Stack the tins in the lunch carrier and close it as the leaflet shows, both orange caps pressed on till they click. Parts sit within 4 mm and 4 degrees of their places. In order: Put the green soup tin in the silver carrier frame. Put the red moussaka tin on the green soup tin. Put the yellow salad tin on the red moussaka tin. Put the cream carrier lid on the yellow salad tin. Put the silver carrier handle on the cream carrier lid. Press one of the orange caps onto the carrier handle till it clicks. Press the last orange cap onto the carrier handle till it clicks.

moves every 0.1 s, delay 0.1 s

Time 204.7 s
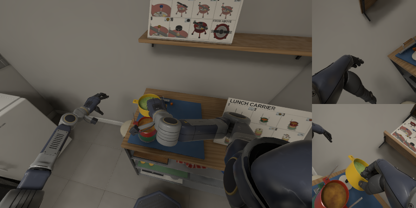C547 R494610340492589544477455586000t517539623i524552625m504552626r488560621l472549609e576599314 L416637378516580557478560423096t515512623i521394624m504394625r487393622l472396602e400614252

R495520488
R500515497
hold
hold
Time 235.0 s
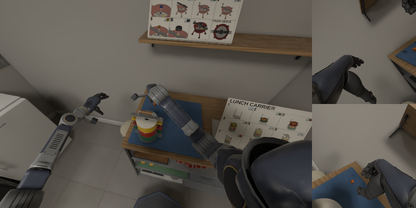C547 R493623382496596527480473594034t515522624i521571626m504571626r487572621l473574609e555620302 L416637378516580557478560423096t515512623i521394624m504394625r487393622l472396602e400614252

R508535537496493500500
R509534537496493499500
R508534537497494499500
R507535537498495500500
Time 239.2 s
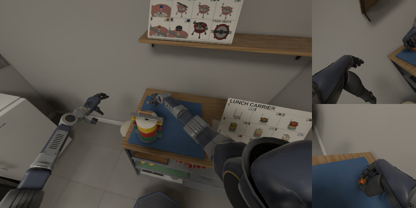C547 R497671414494599514462485591012t515532624i522558626m504559626r487553622l473554610e546608315 L416637378516580557478560423096t515512623i521394624m504394625r487393622l472396602e400614252

R501483498
R501477498
R501478499
R500483499
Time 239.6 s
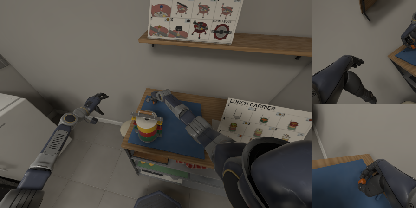C547 R497665414494599514462485591012t515532624i521558626m504559626r487553622l473554610e548609315 L416637378516580557478560423096t515512623i521394624m504394625r487393622l472396602e400614252

R500490499
hold
hold
R502493493e507501499
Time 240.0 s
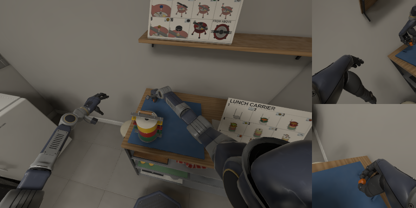C547 R497660414494599514462485591012t515532624i521558626m504559626r487553622l473554610e549608315 L416637378516580557478560423096t515512623i521394624m504394625r487393622l472396602e400614252

R502486486
R503479476503500501500
R504472468505501502500t501512496
R506468463508502503500t501511497
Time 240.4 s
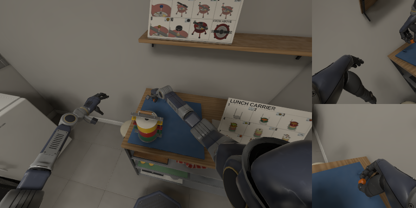C547 R497656410494599515462484591012t515532624i521558626m504559626r487553622l473554610e555612311 L416637378516580557478560423096t515512623i521394624m504394625r487393622l472396602e400614251

R506466461510502504500t501513496i499493497m500494498
R505465461510502504500t501514496i499492497
R505464462509502504500t501515496
R505464463508503503500
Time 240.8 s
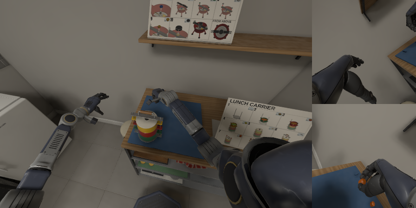C547 R499640393489595530466468589012t516532624i521558625m504559626r487553622l473554610e560624295 L416637378516580557478560423096t515512623i521394624m504394625r487393622l472396602e400614252

R504464464506503502500e501510480
R504464464502503500500
R505464463498503499500
R505467460495503498500
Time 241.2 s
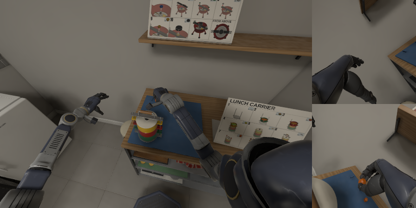C546 R501624378487591539472459587012t516532624i521558625m504559626r487553622l473554610e561629285 L416636378516580557478560423096t515512623i521394624m504394625r487393622l472396602e400614252

R505472458492503497500
R505478456489502497500
R505485455487502496500
R505498457488502496500
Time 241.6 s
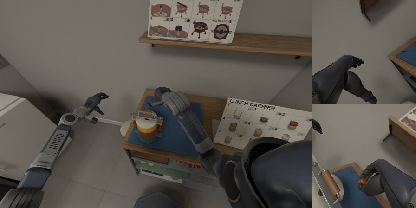C546 R504612359492595530475469592012t516532624i521558625m504559626r487553622l473554610e559627289 L416636378516580557478560423096t515512623i521394624m504394625r487393622l472396602e400614252

R505510463490502497500e499502496
R503517477493501498500
R502517491
R500511498t500512496
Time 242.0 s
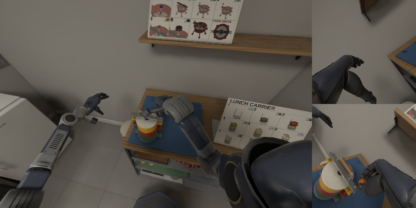C546 R506614344496599517477483596012t516532624i521558625m504559626r487553622l473554610e559628288 L416636378516580557478560423096t515512623i521394624m504394625r487393622l472396602e400614252

Rt500509497i500494498
hold
hold
Rt500510497m500495498
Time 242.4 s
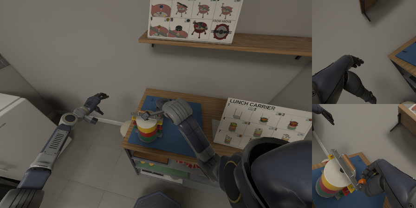C547 R506617344497599516476484596012t516532624i521558625m504559626r487553622l473554610e558630285 L416637378516580557478560423096t515512623i521394624m504394625r487393622l472396602e400614252

hold
R501500499
hold
hold
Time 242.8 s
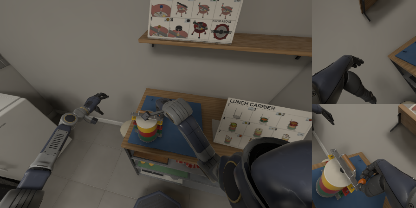C546 R506617344497599516476484596012t516532624i521558625m503559626r487553622l473554610e558630285 L416637378516580557478560423096t515512623i521394624m504394625r487393622l472396602e400614252

hold
R501504499
R501507500500499499500
R501508499
R500508499500500500500
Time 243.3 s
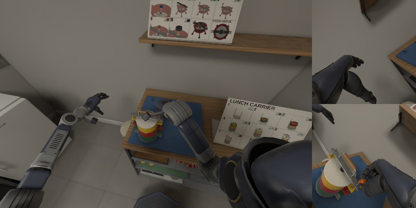C547 R506619344497599516476484596012t516532624i521558625m503559626r487553622l473554610e558630283 L416637378516580557478560423096t515512623i521394624m504394625r487393622l472396602e400614252

R500508499
R501507499
R501504499
hold
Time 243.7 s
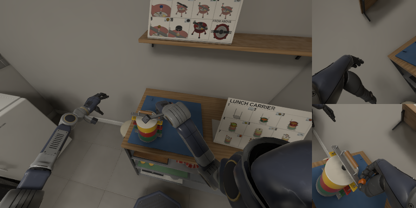C546 R506623344497599515476484596012t516532624i521558625m503559626r487553622l473554610e558632279 L416637378516580557478560423096t515512623i521394624m504394625r487393622l472396602e400614252

hold
R501500499t500512497i499493498
R501501499t500513496m501494497
R500503499t500514496i500492497
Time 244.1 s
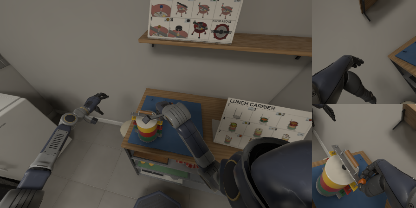C546 R506623344497599515475484596012t516532624i521558626m503559626r487553622l473554610e558632278 L416637378516580557478560423096t515512623i521394624m504394625r487393622l472396602e400614252

R500506499i500492497
R501508499t500516495i499491497m501493497
R501509499t501518494
Rt501519493i499490496m501492496
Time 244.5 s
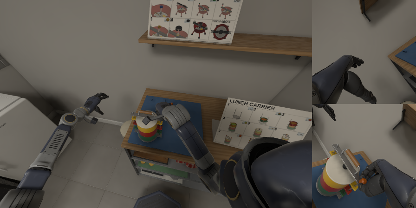C546 R506624345497599516475484596011t515533624i521557625m503559625r487553622l473554610e557633276 L416636379516580557478560423096t515512623i521394624m504394625r487393622l472396602e400614253

hold
R501502500t501518494m501490496
R501498500
R501498499
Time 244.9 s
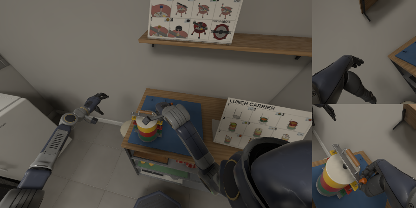C546 R506624344497599516475484596010t516533624i522557625m503560625r487553622l473554610e557633276 L416637379516580557478560423096t515512623i521394624m504394625r487393622l472396602e400614253

R501499499
hold
hold
R501497499
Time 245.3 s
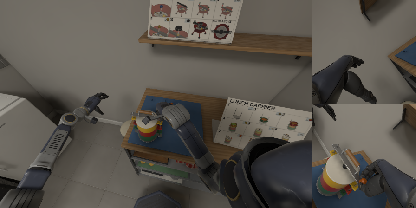C546 R506624344497599515475485596010t516533624i522557625m503559625r487553622l473554610e557633277 L416636379516580557478560423096t515512623i521394624m504394625r487393622l472396602e400614252

R501496499
hold
hold
R501498499t500514495i499492497m501493497
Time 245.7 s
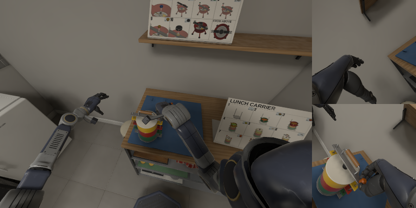C547 R506624344497599515475485596010t516533624i522557625m503559626r487553622l473554610e557632277 L416637378516580557478560423096t515512623i521394624m504394625r487393622l472396602e400614252

R500500499500500500500t500505499i500497499m500498499
Rt500499500i500501500m500501500r500501500l500501500
R501498499t500498500i500502500m500502500r500503500l500503500
R501490499t500497500i500503500m500503500r500504500l500504500
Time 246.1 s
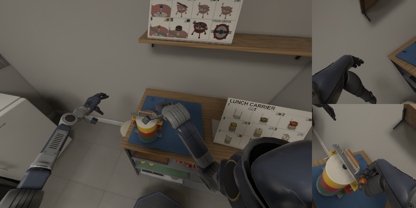C546 R506624344497599515476485596014t516531624i522558625m503561626r487553622l473555610e557632277 L416636378516580557478560423096t515512623i521394624m504394625r487393622l472396602e400614252

R502481501501500500500t500496500i500504500m500504500r500505500l500505500
R507477512506501502500t500491500i500511500m500510500r500516500l500514500
R514479526511502503500t500494500i499510500m500508500l500511500
R519490536513502503500r500509500l501508500
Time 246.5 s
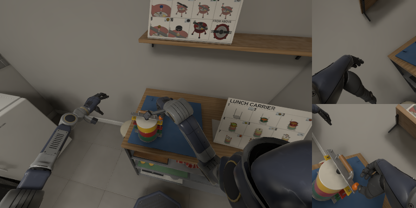C546 R507617347497598519476481595024t516526624i522564625m503566626r487561622l473562610e559630283 L416637378516580557478560423096t515512623i521394624m504394625r487393622l472396602e400614252

R521503542513503503500r500504500l500506500e507505482
R522514543511503503500m501500499
R521520543508503502500
R519525542505503501500
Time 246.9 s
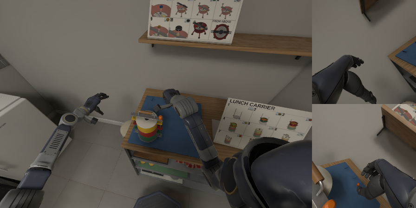C546 R515617365493593536481463591033t515523624i521571625m504571626r487571622l473573610e561632278 L416637378516580557478560423096t515512623i521394624m504394625r487393622l472396602e400614252

R519527541502503501500
R518529540499503500500
R518530540497503500500
R517531540494502500500
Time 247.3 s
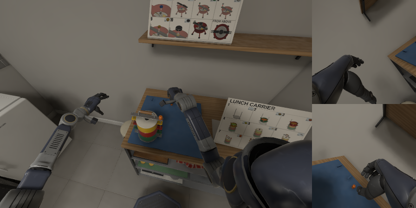C547 R524630386495592538486462591033t515523624i521571625m504571625r487572622l473574610e563630280 L416637378516580557478560423096t515512623i521394624m504394625r487393622l472396602e400614252

R516531540492502499500
R514532540491503499500e508479536
R513533539491503499500
R512535535491502499500
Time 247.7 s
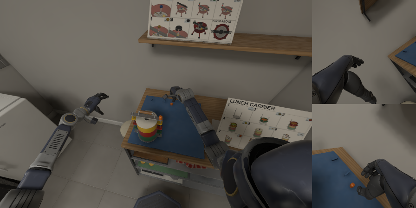C547 R531644404497596526489474596033t515523624i521571625m504571625r487572622l473574610e566623294 L416637378516580557478560423096t515512623i521394624m504394625r487393622l472396602e400614252

R509535529491501499500
R506529518494501499500
R503520507
R501511501
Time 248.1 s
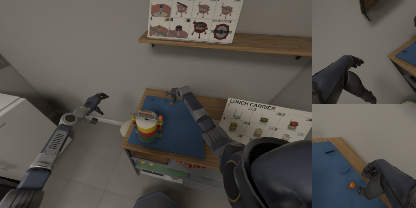C547 R535658414498599515490485598033t515523624i521571625m504571625r487572622l473574610e565615306 L416637378516580557478560423096t515512623i521394624m504394625r487393622l472396602e400614251

hold
R500500498500500500500
hold
R499501499
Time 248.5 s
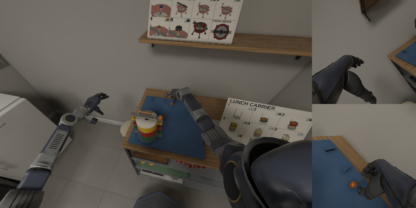C547 R535660415498599515490485598033t515523624i521571625m504571625r487572622l473574610e564614307 L416637378516580557478560423096t515512623i521394624m504394625r487393622l472396602e400614252

R497506499
R495511498
R495516498
R496519498499500500500
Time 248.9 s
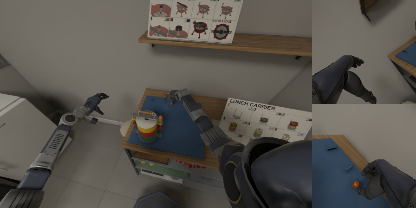C547 R533663415498599515490485598033t515523624i521571625m504571625r487572622l473574610e563615307 L416637378516580557478560423096t515512623i521394624m504394625r487393622l472396602e400614252

R498518498
R500514499
R500508499
hold
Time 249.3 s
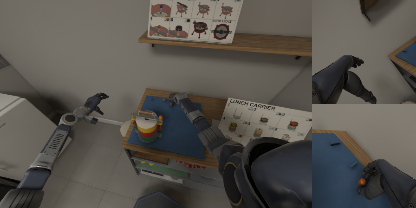C547 R533671415498599514490486599033t515523624i521571625m504571625r487572622l473574610e561615307 L416637378516580557478560423096t515512623i521394624m504394625r487393622l472396602e400614252

hold
hold
Rt500504500i500496500m500497500r500496500l500498500
Rt500505500m500496500r500495500l500497500
Ri500495500m500496500r500495500
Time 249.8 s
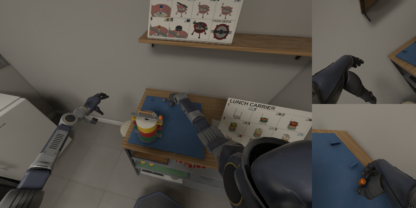C547 R533671415498599514490486599031t515524624i521569625m504569625r487570622l473573610e560615307 L416637378516580557478560423096t515512623i521394624m504394625r487393622l472396602e400614252

Rt500504500i500495500m500496500r500495500l500496500
Rt500504500i500495500m500496500r500495500l500496500
Rt500504500i500495500m500496500r500495500l500495499
Rt500504500i500495500m500496500r500495500l500494499
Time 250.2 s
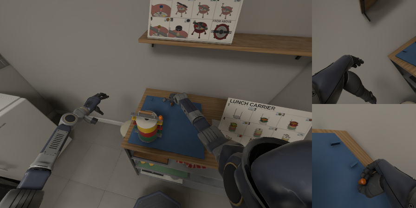C547 R533671415498599514490486599021t515528624i521563625m504565625r487564622l473569610e560615307 L416637378516580557478560423096t515512623i521394624m504394625r487393622l472396602e400614252

Rt500504500i500495500m500496500r500495500l500495500
Rt499500500i500499500m500496500r500495500l500496500
Rt500501499i500499499m500501500r500495500l500495500
Rt500507498i500496499m500500499l500494500
